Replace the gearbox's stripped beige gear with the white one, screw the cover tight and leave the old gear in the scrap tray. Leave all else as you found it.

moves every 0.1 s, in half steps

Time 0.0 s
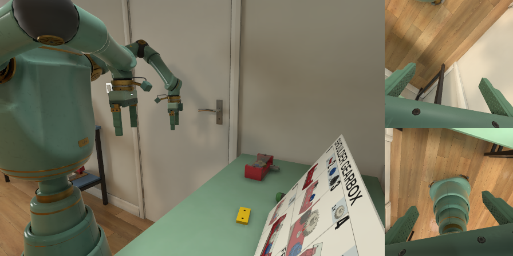C513 R445540421500600500490500401110e438472350 L476560523501600500510500599110e431458555

hold
L498498502
L498496506500498500500
R498500500 L500492512500496498500
L500488520500494498500
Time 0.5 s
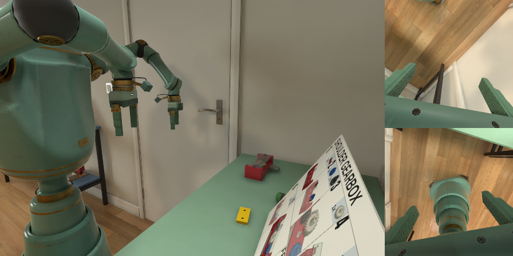C513 R445540421500600500490500401110e438472350 L476559524501600500509500600110e430458556

R498498500 L498482526500492498500
L499478534498488496500
L497476540498486496500
L493474542498484496500
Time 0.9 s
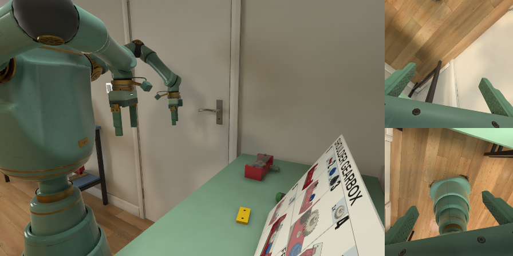C513 R445540421500600500490500401110e438472350 L476555531504600499501501600110e423457561

L489474542496484496500
L487476542492482496500
L485478540490482496500
L481482534488482496500
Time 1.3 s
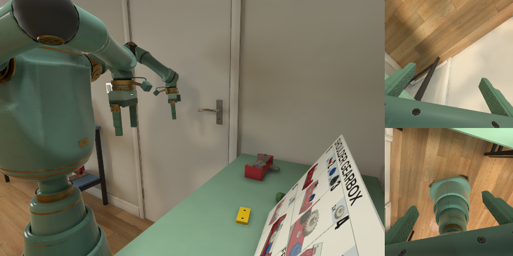C513 R445540421500600500490500401110e438472350 L473550540507600493488507599110e412459569

L478488524486482498500
L478492514482482498500
L480498504480484498500e450542527
L484502492478486500500e456554525
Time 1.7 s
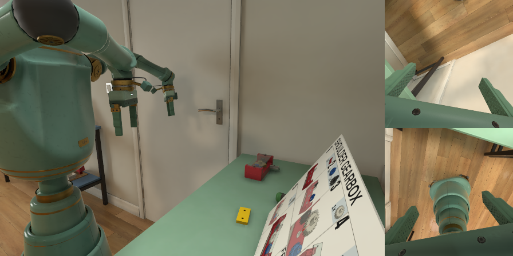C513 R445540421500600500490500401110e438472350 L469548543511598482476521595110e400466575

L486506482476486502500e464564521
L490508472476488504500e476568514
Re500500498 L495508462476490504500e486568508
L501508452476494506500e498570502
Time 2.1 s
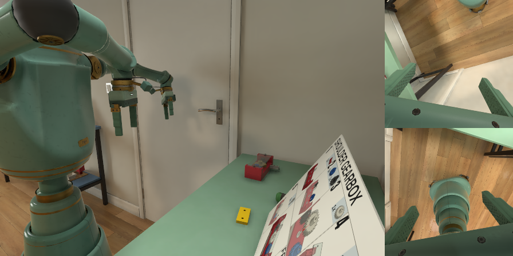C513 R445540421500600500490500401110e438472350 L467549538511593465467536587110e394480579

L505504440476498506500
L509502432478502508500e524572492
L515494422480506508500e536556487
L519488416484512506500e550546481
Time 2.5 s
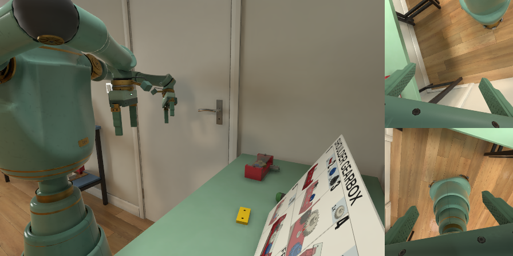C513 R445539421500600500490500401110e438472350 L469550524505587451465548581110e399494577

L519482412488516506500e558538477
L518474410490518504500e564528473
L517468412494522502500e569516469
L515464416500524502500e571508465
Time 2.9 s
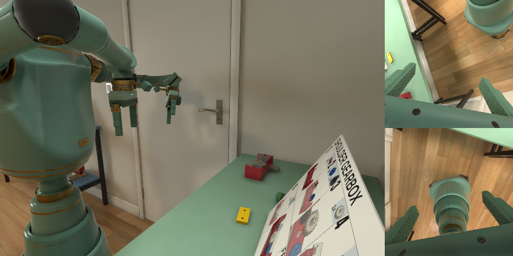C513 R445540421500600500490500401110e438472350 L472545505494583445474552581110e412501571

L515460422506524500500e575494461
L513458428510524498500e571480461
L511456436512524496500e567470459
L509454444516522496500e561462459
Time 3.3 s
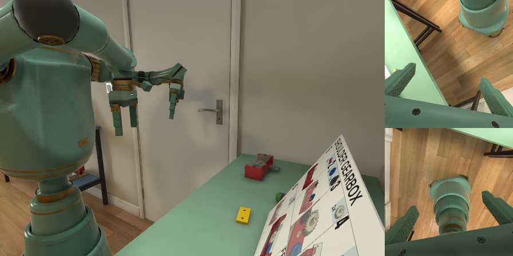C513 R445540421500600500490500401110e438472350 L475537489486587453490546588110e428497562

L507454454520520494500e555454459
L507456462522518492500e549448459
L507456470522516490500e541442461
L508458478524514490500e535440461
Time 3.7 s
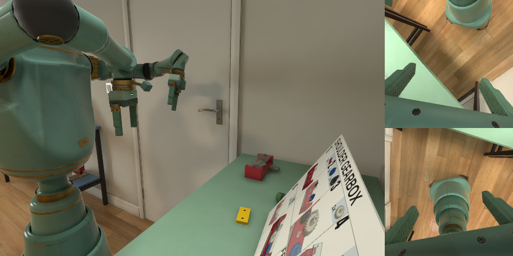C513 R445540421500600500490500401110e438472350 L477527481486594469505532595110e439486554

L508460484524512490500e527440466
L508462490522508490500e519442470
L508464494522506488500e515444470
L508466498520506490500e512452474
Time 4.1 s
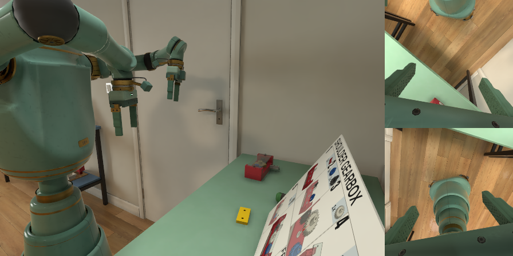C513 R445540421500600500490500401110e438472350 L479519478492599486513515598110e443474547

L506470498518504492500e508460476
L506474500514502492500e504466482
L504478502512502492500e502472486
L502484502510502494500e500476490
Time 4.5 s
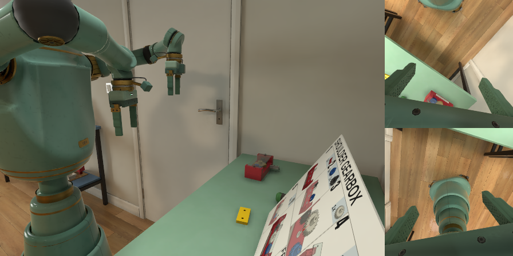C513 R445540421500600500490500401110e438472350 L480514478498600497516503599110e444467542

L502488500
L500494500504500498500
hold
L500500500500500500500
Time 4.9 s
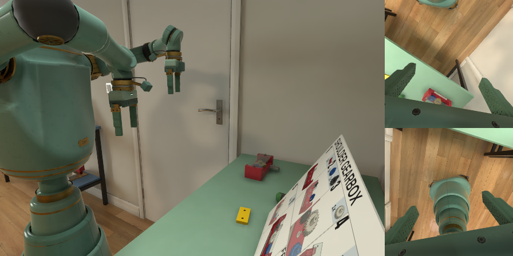C513 R445540421500600500490500401110e438472350 L480513479500600500516500599110e445464541

hold
hold
R504484502
R512468506
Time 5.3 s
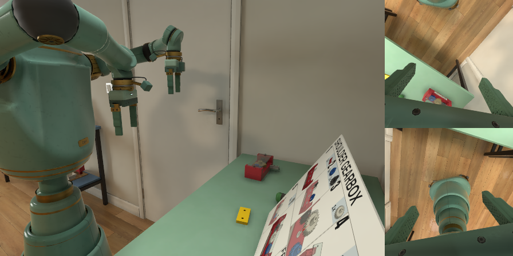C513 R445539421500600500490500401110e438471350 L480513478500600500516500599110e445464541

R522444512
R530424515
R532416515
R530420513
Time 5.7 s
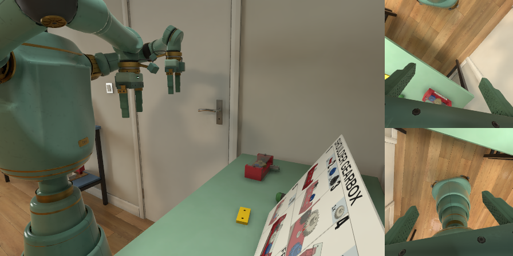C513 R451524424500600500490500401110e437462353 L480513479500600500516500599110e445464541

R522440512
R514462508
R506482504
hold
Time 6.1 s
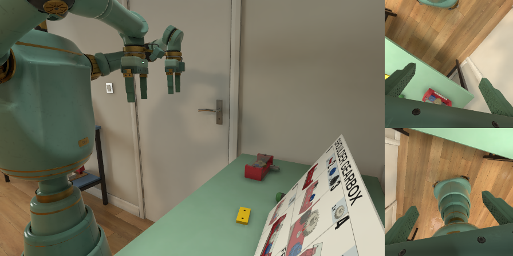C513 R454515425500600500490500401110e436457355 L480513479500600500516500599110e445464541

hold
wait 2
B502501498
B504502496
B507503495
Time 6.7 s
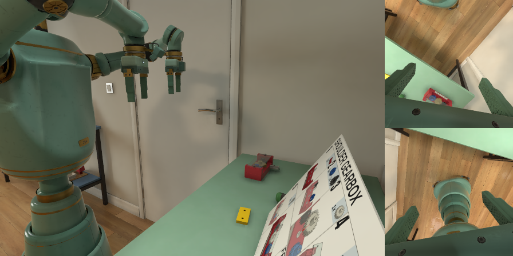C513 R455515425500600500489500401110e436457355 L481513478500600500517500599110e446464541

B509503494
B511504491
B513505489
B515506488
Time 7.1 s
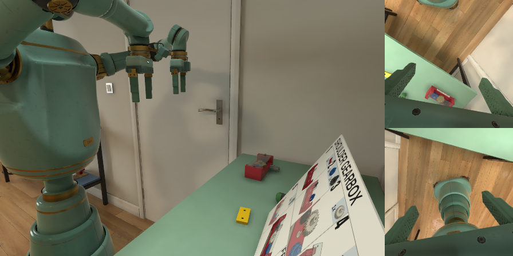C513 R459515424500600500487500401110e439457354 L487513476500600500519500598110e453464540

R500500500 B517507487
B519508485
B521508484
B523509483
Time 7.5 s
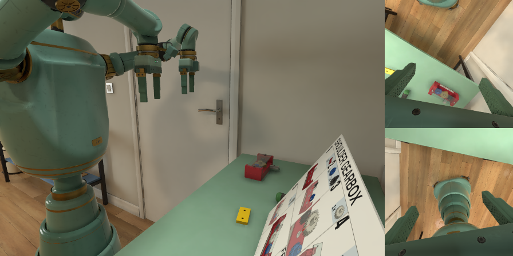C513 R467515422500600500483500402110e443457353 L496513473500600500523500597110e465464538

B524510481
B525510480
B526510480
B527510479
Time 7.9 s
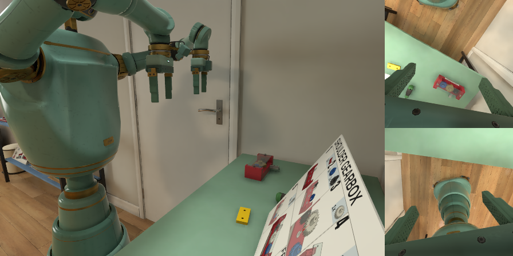C513 R476515419500600500477500403110e449457352 L509513469500600500529500596110e482464535

B528511478
B528511478
B528511478
B528511478
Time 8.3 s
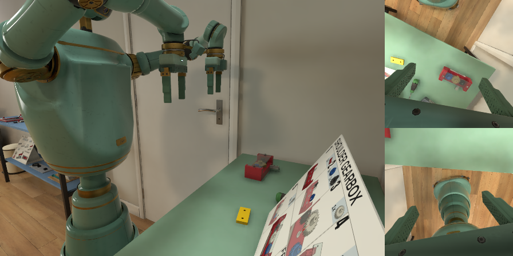C513 R487515415500600500471500404110e455457350 L523513462500600500535500594110e500464530

B529511477
B529511477
B528511478
B527511479
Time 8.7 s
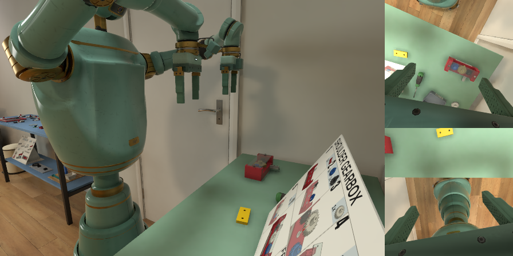C513 R497515410500600500464500407110e461457347 L536513454500600500541500591110e518464524

B526510480
B525510480
B524509481
B523509482
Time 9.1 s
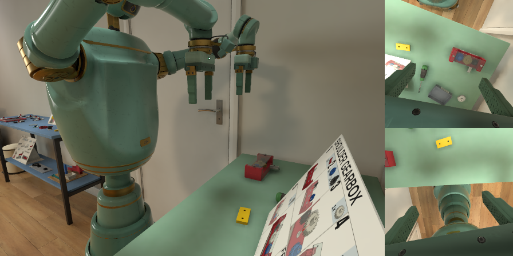C513 R506515405500600500459500409110e466457344 L548513447500600500547500589110e533464518

B521508484
B520508485
B518507486
B516506487
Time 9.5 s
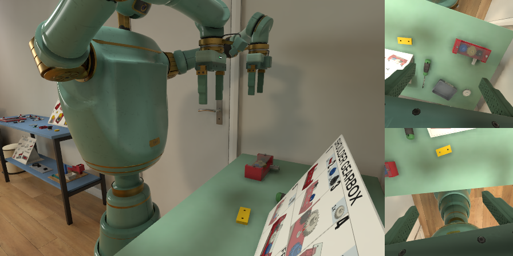C513 R513515400500600500455500411110e471457342 L556513441500600500550500586110e545464512

B514505489
B512505491
B509504492
B507503494
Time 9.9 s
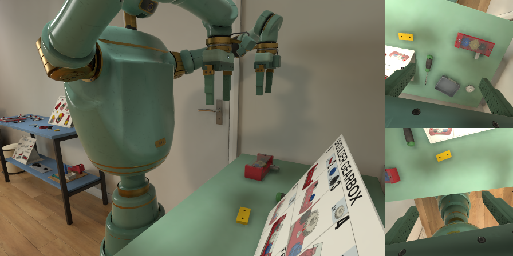C513 R517515398500600500452500412110e473457340 L562513437500600500553500585110e553464508

B505502496
hold
hold
hold
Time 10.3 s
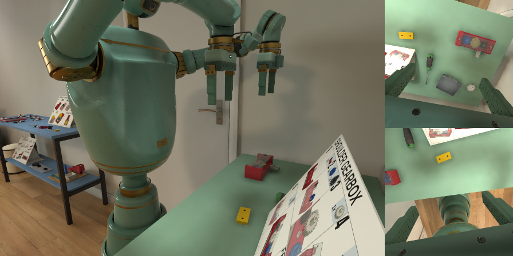C513 R518515397500600500452500412110e474457340 L563513436500600500554500584110e554464507

hold
R500506500 L500506500
R500514500e502512499 L500516500e500508500
R500524500e504520498 L500524500e502516499
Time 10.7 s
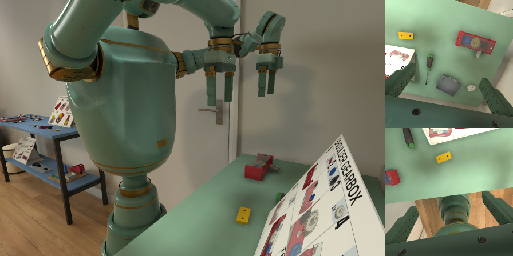C513 R518517397500600500452500412110e474458339 L563514436500600500554500584110e554465507

R500534500e505532496 L500534500e504526500
R500542500e508538494 L502540499e506534499
R500552500501500502500e510546493 L500552500501500502500e509540500
R500554500e510546493 L500554500e509542500
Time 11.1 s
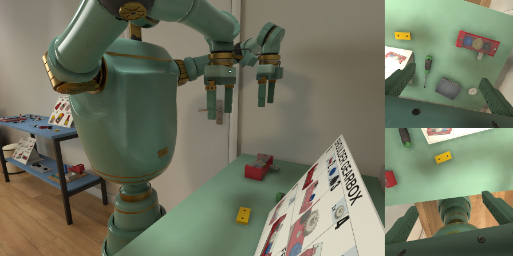C513 R518526397499600500452500412110e475466338 L563523436499600500554500584110e556472507

R500552500e512548492 L500552500e509544500
R500544500e509546491 L500544500e509542500
R498544501e512546492 L498546501e510544502
R498544501e512546492 L498546501e511542500
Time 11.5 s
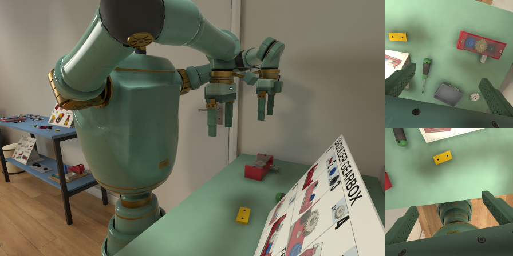C513 R518537397499600500452500412110e478476337 L563534435499600500554500584110e558481507

R500542500e512542492 L500542500e509538500
R500538500e510540493 L500536500e509536500
R498540501e512542492 L498540501e511540500
R498540501e512540492 L498540501e511540500
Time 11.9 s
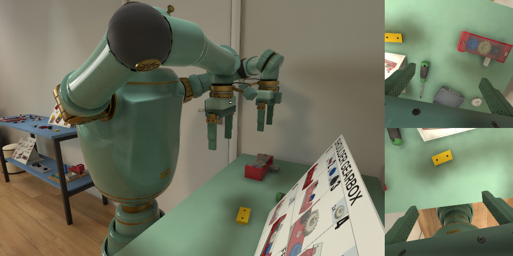C513 R518546397499600500452500412110e480485335 L563543435499600500554500584110e560490508

R500538500e512538492 L500538500e508534499
R500540500e514542492 L498540501e511540500
R498542501e514544492 L498542501e512542501
R498542501e514544492 L500542500e511540500
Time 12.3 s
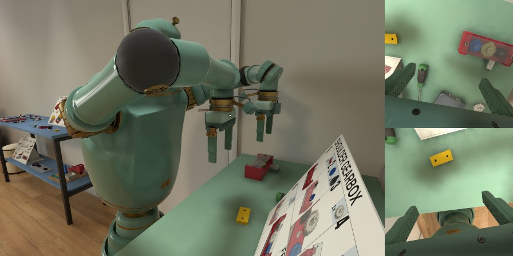C513 R518555397499600500452500412110e483494333 L563552435499600500554500584110e562498508

R498544501e516546491 L500542500e513542499
R498542501e516546491 L498542501e513542499
R500536500e515540493 L498538501e510536498
R498536501e515540493 L498536501e510536498
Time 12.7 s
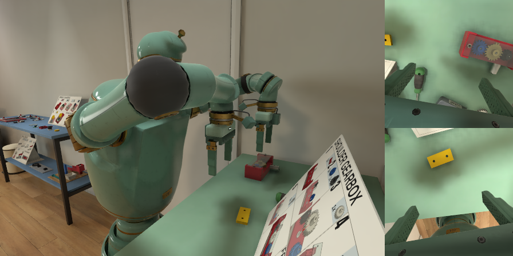C513 R518563397499600500452500412110e486503332 L563561435499600500554500584110e565506508

R498542501e518546492 L498542501e513540499
R498542501e518544492 L498540501e513540499
R498534501e516540493 L498532501e511536500
R496524502e513530494 L496522502e509528500
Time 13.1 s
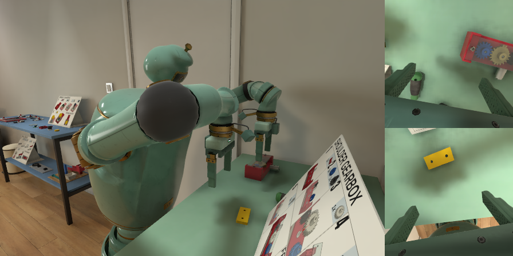C513 R518572397499600500452500412110e490513330 L563569436499600500554500584110e567515508

R497514503e508518499 L496514502499500498500e503514501
R497504503499500498500 L496504502
L498500501
hold
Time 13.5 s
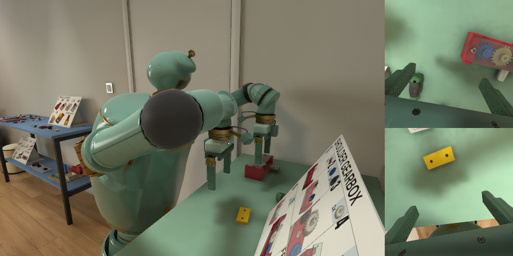C513 R518573397500600500452500412110e491514330 L563571436500600500554500584110e568516508

hold
hold
L514502483495500504460
L531502462488500508460
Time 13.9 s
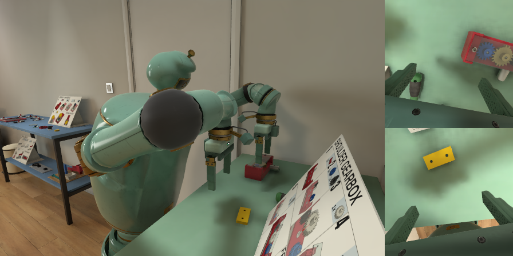C513 R518574397500600500452500412110e491514330 L564571434499600499554502584093e568517507

L551502438482502513467
L565502421474502516500
L575504412472502517500
L572504415472502515500
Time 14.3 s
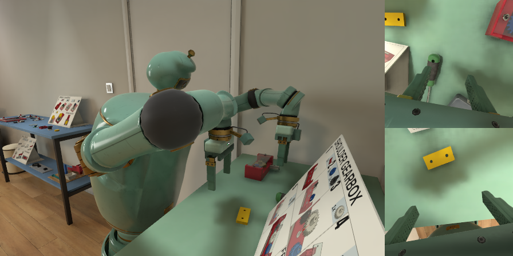C513 R518574397500600500452500412110e491514330 L577571419487598483553521582060e572524499

L558502433477502512500
L537500455484500507500
R498498501 L518500477
L506498493496500500500
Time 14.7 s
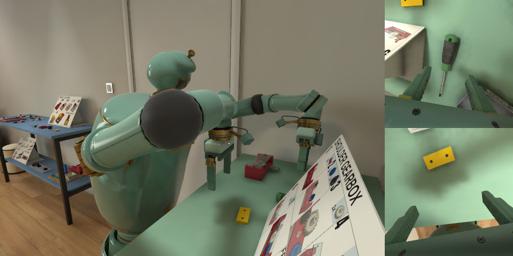C513 R518574397500600500452500412110e491514330 L585572408480594472552534578060e574529492

L500498500
hold
L499502498500500500464
L509516485
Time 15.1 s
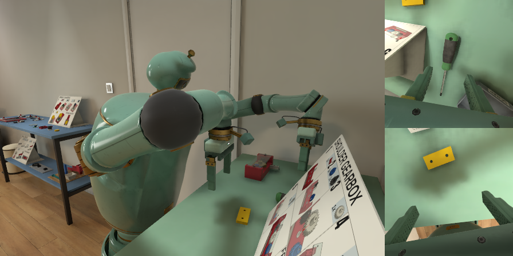C513 R518574397500600500452500412110e491514330 L586572408480594472552535578040e574529492

L519534470500498500500
L533558450500496500500
L540574438499494498500
L531578442
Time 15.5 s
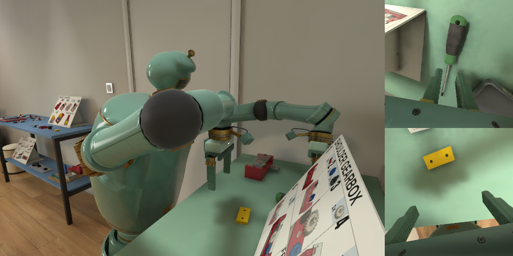C513 R518574397500600500452500412110e491514330 L592583399480594471550535579024e575535482

L515572456
L502560475499498498500
L497546488
L498530496
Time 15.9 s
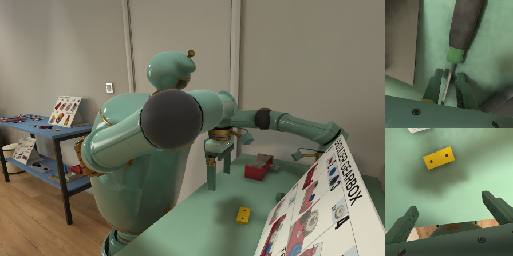C513 R518574397500600500452500412110e491514330 L593596392481594471549534580024e575543475

L499516498
hold
hold
L499508498
